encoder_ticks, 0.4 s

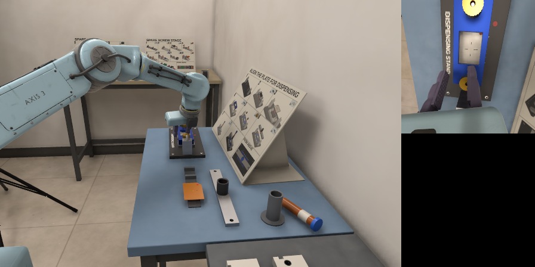R joints 31 67 -27 50 31 72 80, 655 -435 62, 37 11 -92, 28 -96 0, 35. Torso joints 544. Camera -252 -386 436, 92 -10 -39, -10 -99 2
2403,2809,1744,2622,2398,2869,2957,35,544

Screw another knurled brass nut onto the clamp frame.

2452,2842,1782,2534,2314,2978,2797,35,543
